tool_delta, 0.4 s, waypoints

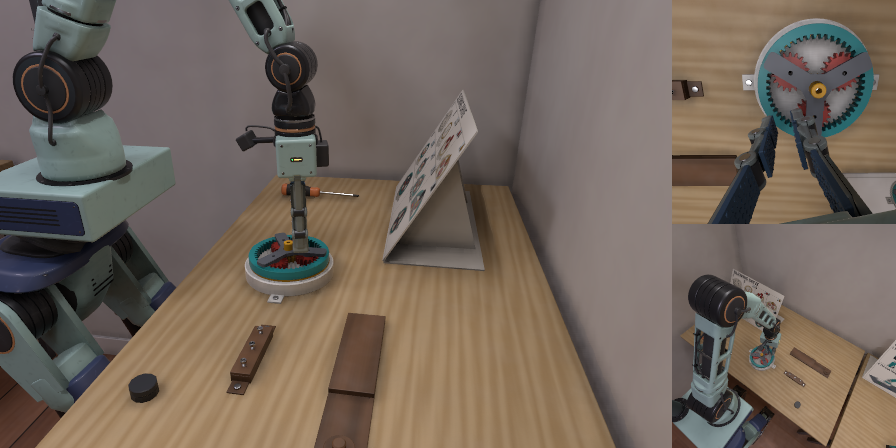R -65 368 750, 0 100 0, -9 0 100, 20. Base. Camera 466, 0 42 91, 100 1 0

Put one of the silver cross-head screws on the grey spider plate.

R523446501500500446500 B500500500
